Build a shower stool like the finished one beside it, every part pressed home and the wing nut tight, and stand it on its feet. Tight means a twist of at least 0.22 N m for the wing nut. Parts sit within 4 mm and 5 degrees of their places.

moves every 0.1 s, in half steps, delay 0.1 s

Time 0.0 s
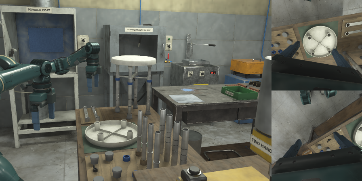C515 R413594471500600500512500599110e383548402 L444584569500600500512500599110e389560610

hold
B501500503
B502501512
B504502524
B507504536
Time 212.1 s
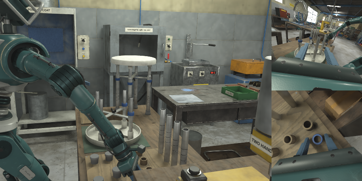C515 R509652459552585491482500402051e445544438 L421592627568500427427501432056e318554661

R500500500500500500460
R500500500500500500460
hold
hold
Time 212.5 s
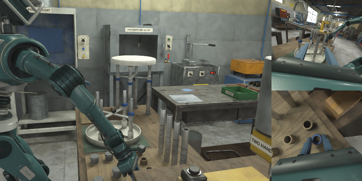C515 R509652459552585491482500402034e445544438 L421592627568500427427501432056e318554661

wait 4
R500486500
R500470500
R500454500
R500440500
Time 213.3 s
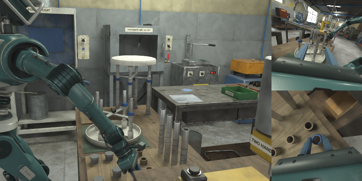C515 R509647459552585491483500402034e443543437 L421592627568500427427501432056e318554661

R502424499
R502412499
R502408499
R502408499
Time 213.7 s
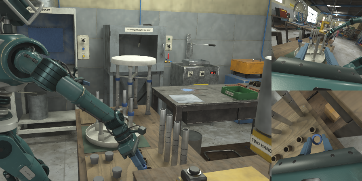C515 R509630459552585491482500402034e435538430 L421592627568500427427501432056e318554661

R499412503
R497416511
R493422517e472498485
R492426523
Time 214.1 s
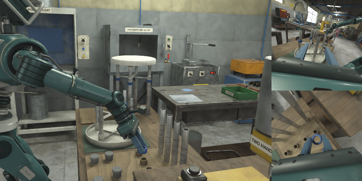C515 R509612460552585491483500402034e426534424 L421592627568500427427501432056e318554661

R485434528
R482444534
R480450543500494500500
R479456550500488500500
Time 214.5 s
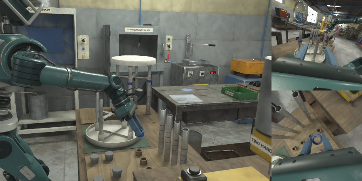C515 R505598467552585491483500401034e423534423 L421592627568500427427501432056e318554662

R475464556500484500500
R473470564500484500500
R468478571500484500500
R465484575500486500500
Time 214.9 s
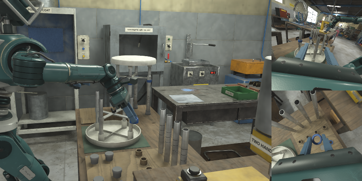C515 R500590479553585497494500400034e423534423 L421591627568500427427501432056e318554662

R463492580500486500500
R462496586500484500500
R461496589501484502500
R463494588501484502500
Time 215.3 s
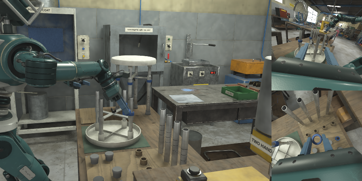C515 R491589497553585503506500400034e430535427 L421592627568500427427501432056e318554662

R461496589500484500500
R457496590500484500500
R457496590500486500500
R459496590500486500500e563504564 Le500500500
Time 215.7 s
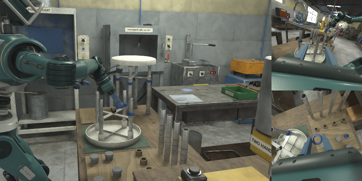C515 R482587516552585509517500401034e442537435 L421592627568500427427501432056e318554661

R458496588500484500500
R458494588500484500500
R457498586501484502500
R458496588501484502500
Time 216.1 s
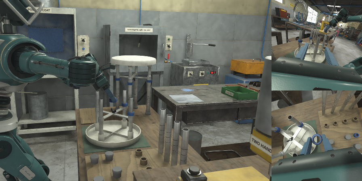C515 R473587535551585514528500404034e456539451 L421592627568500427427501432056e318554661

R458494588500486500500
R460494587500486500500
R461496589502484499500e529498593
R460496587502484499500
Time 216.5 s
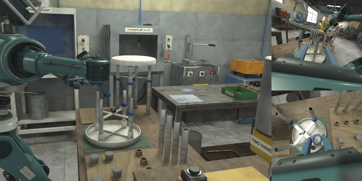C515 R464585554549585520538500408034e465540471 L421592627568500427427501432056e318554661

R459496585500484500500
R457496586501484502500
R460496587501484502500
R462496586500484500500e498494590
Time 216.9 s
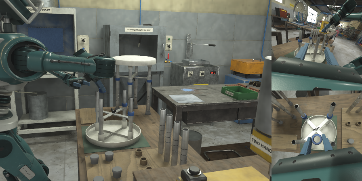C515 R456585572546585526549500413034e468541491 L421592626568500427427501432056e319553661

R460496587502484499500
R461498584502486499500
R468508567500488500500
R480520543500492500500
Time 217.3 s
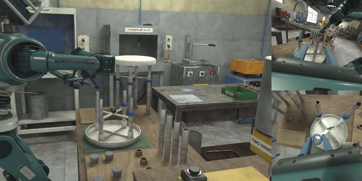C515 R447584590543585530558500418034e467540510 L421592627568500427427501432056e318554661

R492524520
R499524507
hold
R500506500
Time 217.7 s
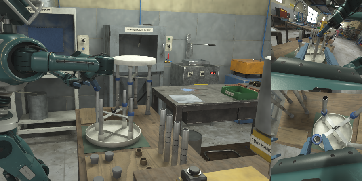C515 R445589594542585531560500420034e465543516 L421592627568500427427501432056e318554661

hold
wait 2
R502498499
R504500500
R504502500
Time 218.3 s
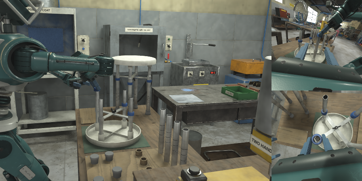C515 R445589594543585531560500420034e465543516 L421592627568500427427501432056e318554661

hold
R501504497
R499504498
R500506500
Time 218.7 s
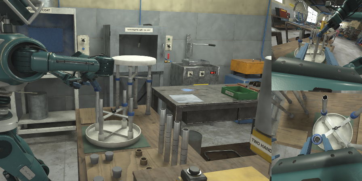C515 R446590594543585532560500420034e465543515 L421592627568500427427501432056e318554661

R500506500
R500506500
R498506501
R498506501
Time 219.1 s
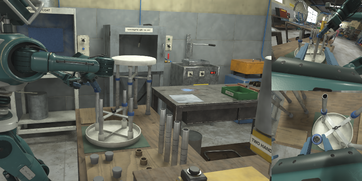C515 R446591594543585532560500420034e465544515 L421592627568500427427501432056e318554661

R500504500
R500502500
hold
hold
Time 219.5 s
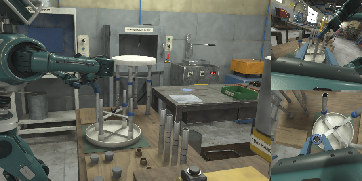C515 R446592594543585532560500420034e465545515 L421592627568500427427501432056e318554661

R500508500
R500514500
R500516500
R501516502
R501522502
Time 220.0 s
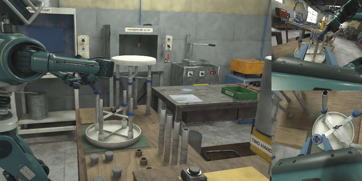C515 R446594594542585531560500420034e465546515 L421592627568500427427501432056e318554661

R500526500
R499530498
R499532498
R500532500e500510500
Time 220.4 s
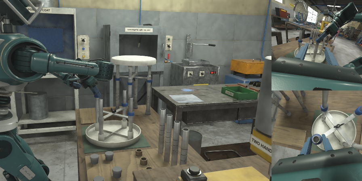C515 R446600594543585531560500420034e465549515 L421592627568500427427501432056e318554661

R500532500
R500530500
R500530500
R502530499
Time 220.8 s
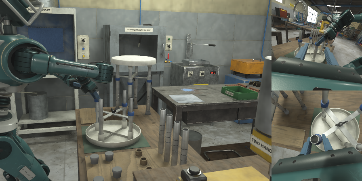C515 R446607594543585531560500420034e464552515 L421592627568500427427501432056e318554662

R503530501
R502526499
R500518500
R500512500
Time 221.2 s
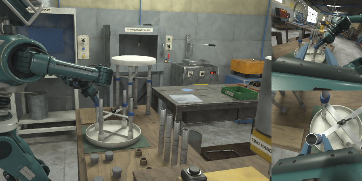C515 R446613594542585532560500420034e463555515 L420591627568500427427501432056e318554662

R500510500
R501510502
R501510502
R500510500
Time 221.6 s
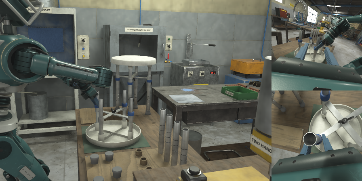C515 R446615594543585532560500420034e463556515 L421592627568500427427501432056e318554662

R502512499
R502514499
R501516502
hold
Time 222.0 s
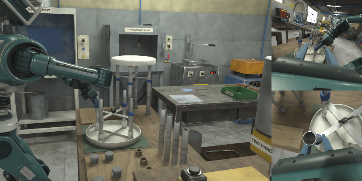C515 R446615594543584532560500420034e463557515 L420591626568500427427501432056e318554662

hold
hold
R500510500
R500506500
R500500500
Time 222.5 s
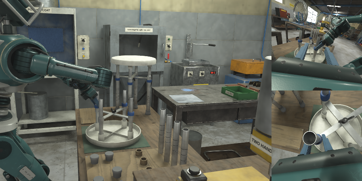C515 R446615594543584532560500420034e463557515 L420592626568500427427501432056e318554662

R500496500
R501494502
R501492502
hold
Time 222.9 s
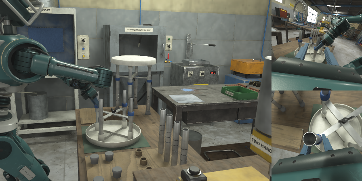C515 R446615594542585531560500420034e463557515 L421592627568500427427501432056e318554662

hold
hold
R500498500
R498502501
R498504501
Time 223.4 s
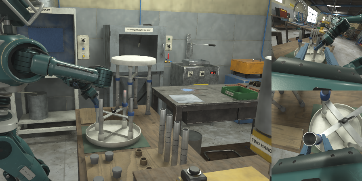C515 R446615594542585531560500420034e463556515 L421591627568500427427501432056e318554662

hold
R497504499
hold
hold
R498504501500498500515
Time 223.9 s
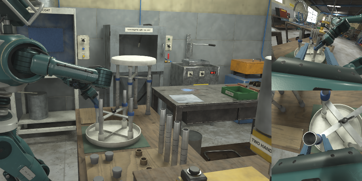C515 R446615594543585531559500420034e463557515 L421592627568500427427501432056e318554662

hold
hold
hold
hold
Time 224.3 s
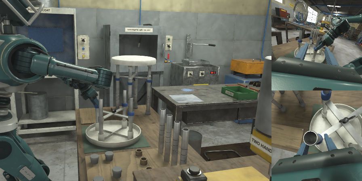C515 R446616595543585532560500420049e463557515 L421592627568500427427501432056e318554662

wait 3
R501492497
R502480499
R502464499e504474500
R502448499
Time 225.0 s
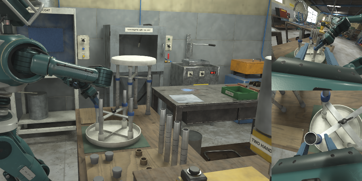C515 R446613594543585532560500420049e463556515 L421592627568500427427501432056e318554662

R503432501
R501418502
R501412502
R501414497
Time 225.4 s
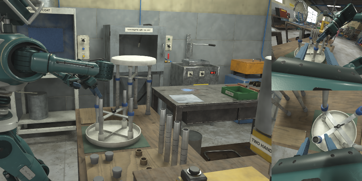C515 R446597594542585532560500420049e465548515 L421592627568500427427501432056e318554661

R509428482500504500500
R521450459500512500500
R534472437500520500500e513478448
R542488421500524500500 Le501498502
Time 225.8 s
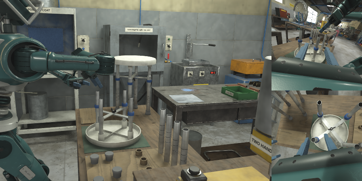C515 R449584588544585530556500417049e466541511 L421592627568500427427501432056e318554661

R545498415498526501500
R546502412498526501500
R544506413500524500500
R545502415500524500500
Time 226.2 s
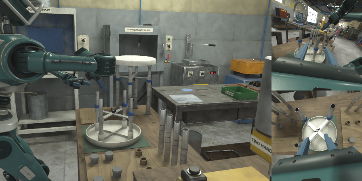C515 R459583570549585521539500408049e469539496 L421591627568500427427501432056e318553662

R547502414500526500500
R546506412498526501500
R544506411498524501500
R542506412499524498500
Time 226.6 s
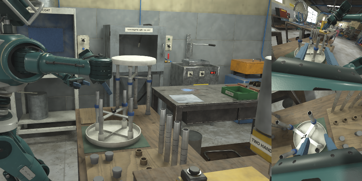C515 R469584552551585512522500402049e467540477 L421592627568500427427501432056e318554662

R540506413499526498500e473492424
R537510412500526500500
R535512411500524500500
R528516413500522500500
